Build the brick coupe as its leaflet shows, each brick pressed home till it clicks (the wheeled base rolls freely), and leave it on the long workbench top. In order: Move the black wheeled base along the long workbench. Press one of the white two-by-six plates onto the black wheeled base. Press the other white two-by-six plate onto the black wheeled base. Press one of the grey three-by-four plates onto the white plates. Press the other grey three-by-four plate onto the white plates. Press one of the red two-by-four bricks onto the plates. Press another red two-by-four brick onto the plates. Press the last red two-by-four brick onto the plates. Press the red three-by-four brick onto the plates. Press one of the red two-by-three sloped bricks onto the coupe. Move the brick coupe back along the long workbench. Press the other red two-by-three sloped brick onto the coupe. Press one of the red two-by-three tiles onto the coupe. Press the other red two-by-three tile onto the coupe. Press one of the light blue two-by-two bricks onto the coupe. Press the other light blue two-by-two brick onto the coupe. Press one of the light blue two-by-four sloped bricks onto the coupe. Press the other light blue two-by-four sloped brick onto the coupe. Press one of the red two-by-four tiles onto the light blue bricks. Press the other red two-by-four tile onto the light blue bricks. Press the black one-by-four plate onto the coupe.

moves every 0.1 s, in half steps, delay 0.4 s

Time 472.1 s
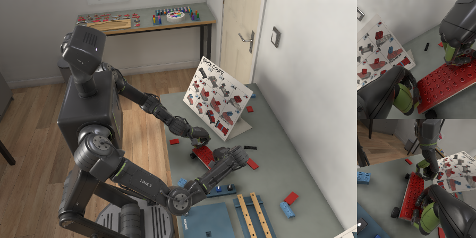C542 R536750441499600503464496593001t516534607i518557608m506543574r490540566l478539560e490705373 L519753474508600500416507446000t517461604i519445605m506456575r490460566l479461560e453722524

R497506500t501500501
hold
Rt500500501i500501500 Lt501503502
L497504500t501508501i498492501
Rt500500501 L496484502t500522502i497478500
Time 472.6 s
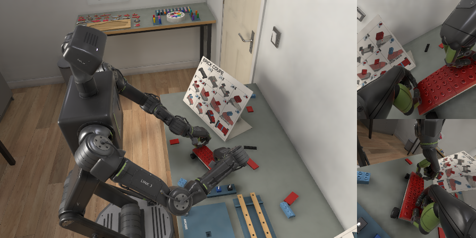C542 R536750441499600503464496593000t517536606i518557608m506543574r490540566l478539560e490705372 L519752474509600499416507446000t517463607i518443608m506456575r490460566l479461560e453722524

L497460500502502501500t500523501i497476499
L497448500500512500500t499512498i499489498
L494452501500524500500t499500497i500502498
L492460504502532501500t499496498
L491464506500534503500t500496499e503474542
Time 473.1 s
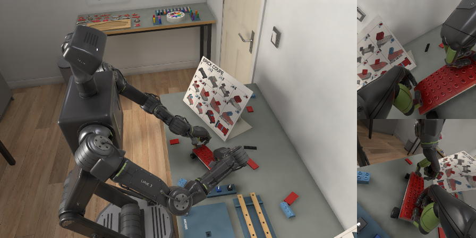C542 R536750441498600503464496593000t518537606i519557607m506543574r490540566l478539560e490705372 L519751474508600500416507446012t518472609i517433610m506456575r490460566l479461560e453722524

R495504504 L484470508499536502500t500498500i500502500
R492504507 L480474510500536500500
R486504515 L476484512502536501500
R484504521t499498501i499500501 L474490515502536501500
R481504526 L470496517499536502500
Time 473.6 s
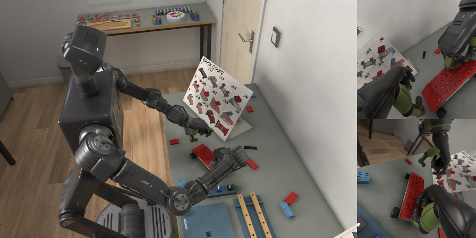C542 R536750441499600503464496593000t518538606i519557607m506543574r490540566l478539560e490705372 L518739475507600499406506466025t516481606i516425607m506456575r490460566l479461560e455717531

R479504527 L468500516499536502500
R478506529 L470504517502536501500
R481506526 L471506515502536501500
R484506521 L471508515500536500500
R486506515 L474508515500536500500
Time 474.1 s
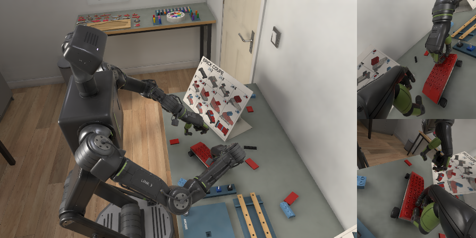C542 R533750445499600503464496593000t518537606i519557608m506543574r490540566l478539560e489706374 L511735478506600497400506501023t516480606i516427607m506456575r490460566l479461560e449711545

R490506510 L474510515500536500500
R492506507i499502502 L472512514502536501500
L470514513502536501500
R498502499 L473514512502536501500
R498484496 L473514512502536501500
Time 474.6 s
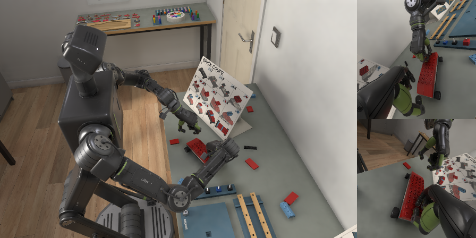C542 R529750452499600503464496593000t517537606i519557608m506543574r490540566l478539560e489708376 L503737483504600497406505535023t516480606i516427607m506456575r490460566l479461560e439703557

R499460492500502500500 L473512512500536500500
R499440472500514500500t500501500i500500499 L473512512500536500500
R498430446500526500500i500499499 L473512512502536501500
R498428433498532499500i500499499 L473512512502536501500
R500424430498534499500 L472512511500536500500
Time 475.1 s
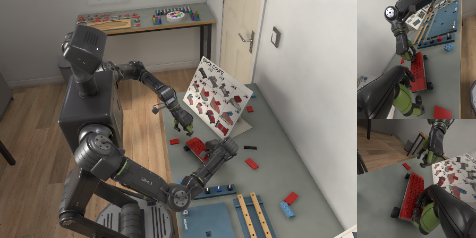C542 R528749453498600503464496593000t517536606i518558609m506543574r490540566l478539560e489708377 L496741487502600497424503565023t516480606i516427607m506456575r490460566l479461560e432695565

R499424432500536500500 L473514512501536498500
R496426432499534502500 L473514512501536498500
R498426433499534502500 L474514515500534500500
R501426433499534502500 L478514513500532500500
R501426433499534502500 L486522509503522500500
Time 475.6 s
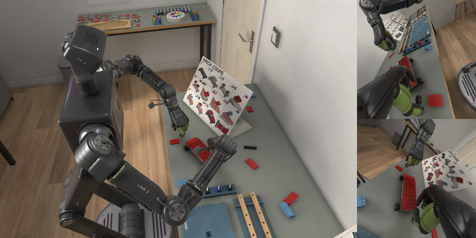C542 R528731439500600503487497599000t517537606i518557608m506543574r490540566l478539560e487704361 L489745490501600497451503587023t516480606i516427607m506456575r490460566l479461560e428688569

R500426434499534502500 L492526504503510500500
R501424436500534500500 L496518499500504500500
R501424433499534502500
R500424430497534500500
R500426430497534500500
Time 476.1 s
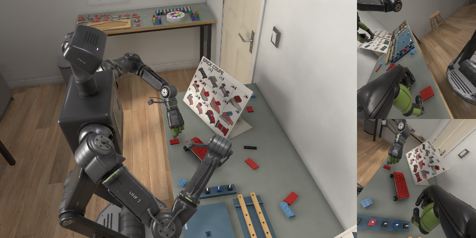C542 R528710421500600502521498598000t517537606i518557608m506543574r490540566l478539560e482696345 L483750494501600498478502597023t516480606i516427607m506456575r490460566l479461560e427687570

R498432433499532502500
R496442436499530502500
R497468448500524500500
R497494465500516500500
R496502482499508502500
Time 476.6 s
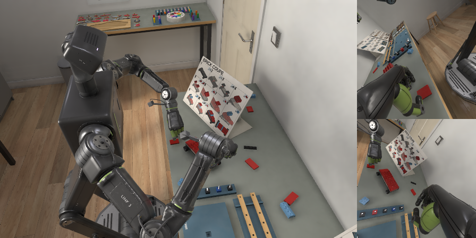C542 R529690402501600501551499586000t517537606i518557608m506543574r490540566l478539560e478685334 L483753494501600498479502598023t516480606i516427607m506456575r490460566l479461560e427688570

R499500494
hold
hold
L497514500e506500499
L498530499
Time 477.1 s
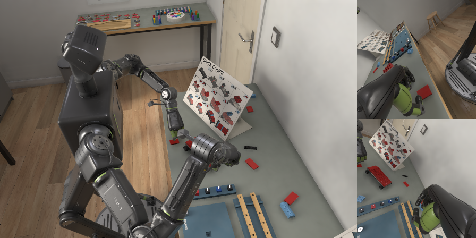C542 R528683390500600501567500574000t517537606i518557608m506543574r490540566l478539560e473680327 L483753494501600498479502598023t516480606i516427607m506456575r490460566l479461560e428688570

L500538497499502502500
R497498500 L497540498
L496534499
L497524500
L497512500
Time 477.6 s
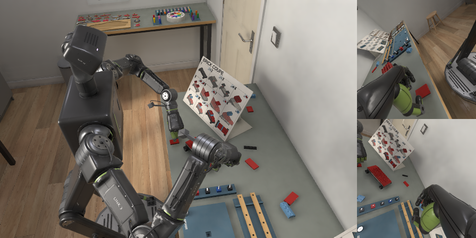C542 R529683390500600500567500574000t517537606i518557608m506543574r490540566l478539560e473680328 L483756494501600498479502598023t516480606i516427607m506456575r490460566l479461560e428688569

hold
hold
hold
hold
hold
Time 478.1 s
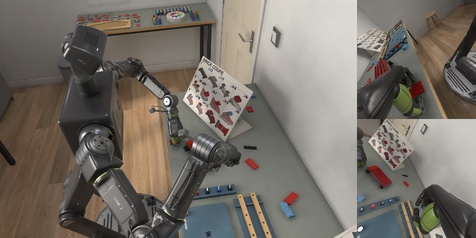C542 R529683390499600500567500574000t517537606i518557608m506543574r490540566l478539560e473680328 L483764493500600497480503598023t516480606i516427607m506456575r490460566l479461560e429692568

L500498500
hold
L498498499
L498498499
hold
L499500502
L502502504
L502502504
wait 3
Lt500497500i500505500
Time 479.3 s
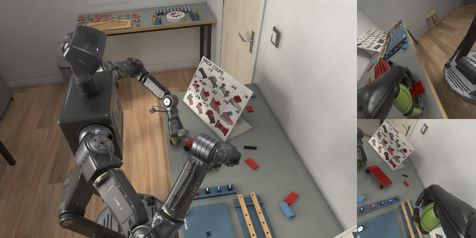C542 R529683390499600500567500574000t517537606i518557608m506543574r490540566l478539560e473680328 L483765494500600497480503598023t516480606i516427607m506456575r490460566l479461560e429692567

hold
Li501505500
Lt501497500i501505500
Lt501497500i501505500
Li500502500
Lt500499499i500502499m500500499r500500499
Lt500498498i500503498m501500497r500499498l500499498
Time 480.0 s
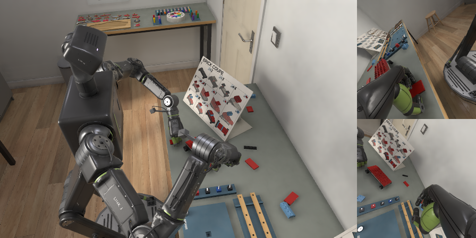C542 R529683390499600500567500574000t517537606i518557608m506543574r490540566l478539560e473680328 L483765494500600497480503598018t516477606i517431608m506456575r490460566l479461560e429692567

Lt500496498i501505498r500500497l500500497
Lt500496499i501506498m500500497r500500497
Lt500495499m500500497r500500497l501500498
L498488499500498500500t500495498i501507497m500500497r500500497l501499498
L498470499500494500500
L504448495500488500500t500494498i501508497m500500497r500499498l500500498
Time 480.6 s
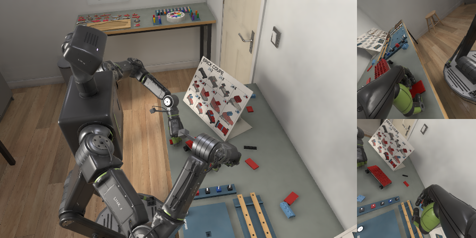C542 R529683390499600500567500574000t517537606i518557608m506543574r490540566l478539560e473680328 L483765494500600497480503598016t517475606i518433608m507456572r490460563l479461557e429692567

L511428488500476500500t500493497i501509496m500500497r500499498l500500498
L519418484500468500500
L522414484500466500500m500500497r500499498l500499498
L522414484500464500500
L520414483500464500500
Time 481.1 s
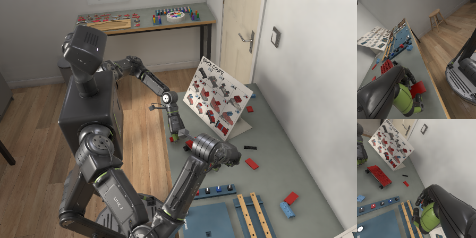C542 R529683390499600500567500574000t517537606i518557608m506543574r490540566l478539560e473680328 L484757493500600497473502596015t517475607i517433608m506456567r490459560l479460554e428690569

L520412480500464500500m500499499r500499498l500499499
L520412480500464500500
L522412481500464500500
L523412480500464500500
L521412479500464500500
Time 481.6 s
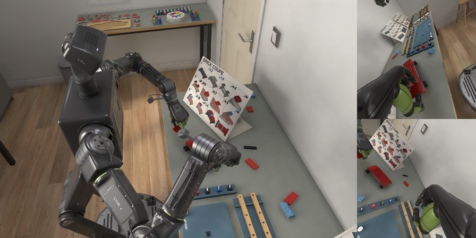C542 R529683390499600500567500574000t517537606i518557608m506543574r490540566l478539560e473680328 L490733489501600498443502582015t517475607i517433608m506456564r490458557l478459552e430685570

L521414479500464500500
L521414479500464500500e582472464
L523414480500464500500
L526414479500464500500
R497498500 L531418476500464500500
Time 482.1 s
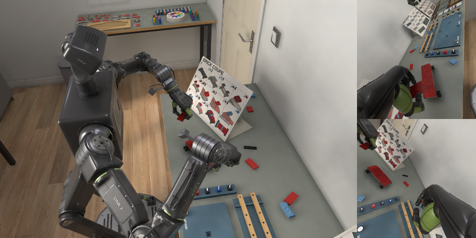C542 R529683390499600500567500574000t517537606i518557608m506543574r490540566l478539560e473680328 L497709483502600499418503558016t517475607i517433608m506455563r490458556l478458551e444684566

L529454475500464500500
L526516479500466500500e537496461
L518562486500464500500e518506476
L506584495500464500500e508522483
L498590499501464498500e504540481
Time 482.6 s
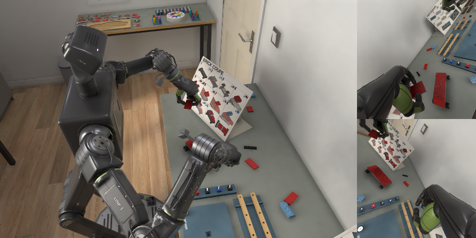C542 R529683390499600500567500574000t517537606i518557608m506543574r490540566l478539560e474680328 L505687477503600499404503526016t517475607i517433608m506455563r490458556l478458551e467674554

L497590498501466498500
L497588498500464500500
L494590501500464500500t499492496r500499500
L495588504501464498500
L495588504501464498500e492550474
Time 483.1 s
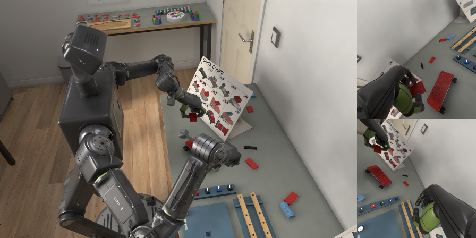C542 R529683390499600500567500574000t517537606i518557608m506543574r490540566l478539560e473680328 L508706474502600500400502492016t517475607i517433608m506455563r490458556l478458551e472678546

L498586503500466500500e492546474
L502582501500468500500e491546473
L500570500500474500500e491540476
L499554502500484500500e491526486
L498534503500492500500
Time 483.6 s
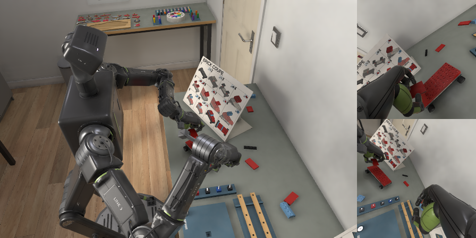C542 R529683390499600500567500574000t517537606i518557608m506543574r490540566l478539560e473680327 L508731474502600501409503459016t517475607i517433608m506455563r490457556l478458551e471693539

L498514503
hold
hold
hold
hold
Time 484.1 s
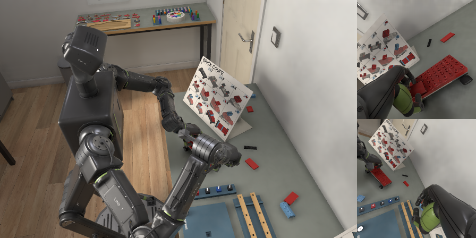C542 R529683390499600500567500574000t517537606i518557608m506543574r490540566l478539560e473680328 L508747474502600502417502444016t517475607i517433608m506455563r490457556l478458551e469702534

L501500498500500497500
L505504496
L502504497
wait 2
L499498502
hold
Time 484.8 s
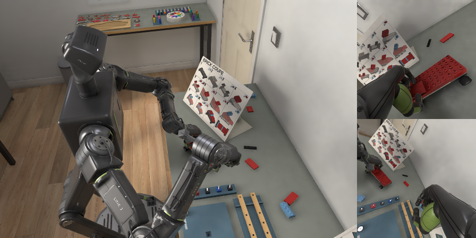C542 R529683390499600500567500574000t517537606i518557608m506543574r490540566l478539560e473680328 L509747473503600502417503444016t517475607i517433608m506455563r490457556l478458551e469702533

hold
hold
hold
L498500503
hold
hold
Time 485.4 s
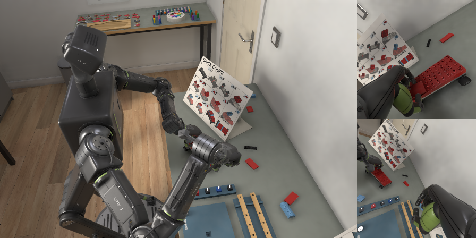C542 R529683390499600500567500574000t517537606i518557608m506543574r490540566l478539560e473680328 L509748473503600502417503444016t517475607i517433608m506455563r490457556l478458551e469702533

L499500502
L497506500
L497508500
L497506500
L499504502
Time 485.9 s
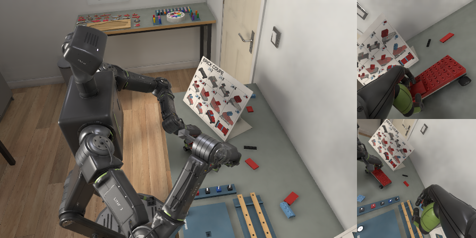C542 R529683390499600500567500574000t517537606i518557608m506543574r490540566l478539560e473680328 L509748473503600502417503444016t517475607i517433608m506455563r490457556l478458551e469702533

L499498502
hold
hold
hold
hold
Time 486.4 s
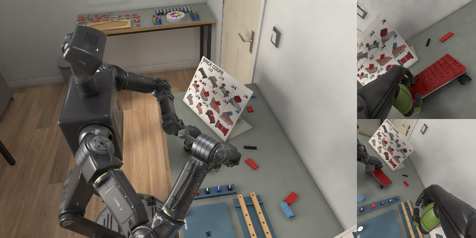C542 R529683390500600500567500574000t517537606i518557608m506543574r490540566l478539560e473680328 L509749473503600502417503444016t517475607i517433608m506455563r490457556l478458551e468703533

hold
Lt499495498i501507498
Lt500499499i501502499
Lt500501500i500499500
Lt500503500i500497500
Li499497500
Lt500501500m500501503r500501502l500501502
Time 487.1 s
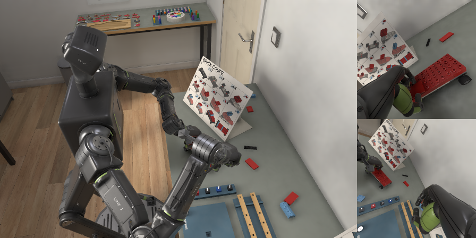C542 R529683390499600500567500574000t517537606i518557608m506543574r490540566l478539560e473680328 L509749473503600502417503444016t517475607i517433608m506455563r490457556l478458551e468703533

L498496503m500501507r500503504l501502503
L499490502m500502507r500503505l501503504
L499486502m500500506r500501506l501501506
Lm500500504
Lr500499503
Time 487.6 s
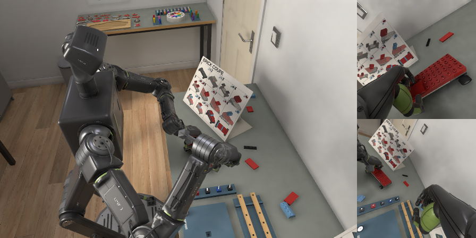C542 R529683390499600500567500574000t517537606i518557608m506543574r490540566l478539560e473680328 L509749473503600502417503444019t517477607i517430608m506456565r490458557l478459552e468703533

Lm500500502r500500502
Ll500500501
hold
hold
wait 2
Lt501495500i501505500
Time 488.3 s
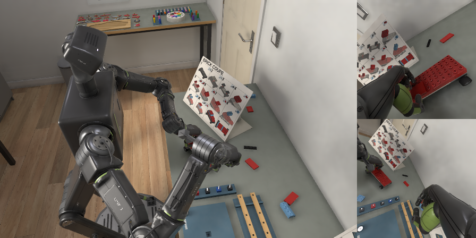C542 R529683390499600500567500574000t517537606i518557608m506543574r490540566l478539560e473680328 L509747473503600502417503444019t517477607i517430608m506457574r490460566l479461560e469702533

hold
Li501505500
Lt500498500i500505500
Lt500498500
Lt500498500
Lt500497500
Lt500499499i500502499
L496498502497500500500t500496497i501506497m500500498r500500498l500500498
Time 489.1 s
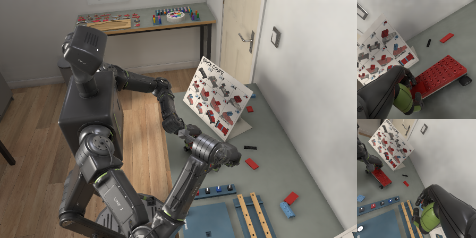C542 R529683390499600500567500574000t517537606i518557608m506543574r490540566l478539560e473680328 L509747473503600502417503444010t518472607i518436608m506457574r490460566l479461560e469702533

L495500504496500502500t500499499i500501499m499500500r499500500l501500500
L494502505496500505500t500499501i500498501m500500501r500500501l500500501
L496506505l500500501
L498508503499500502500
L499510502
L497512500t500501500
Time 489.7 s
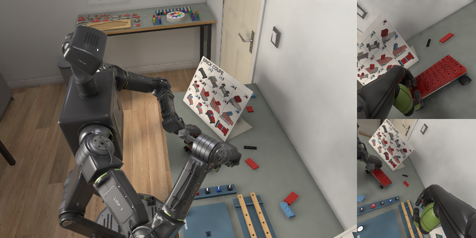C542 R529683390499600500567500574000t517537606i518557608m506543574r490540566l478539560e473680328 L509748473502600500417502444003t518467605i518442606m506457573r490460565l479461559e468703533

L496516502i499499501
L495520504
L495522504t500501502
L495524504i499498502
L494528505t500501502i499498503
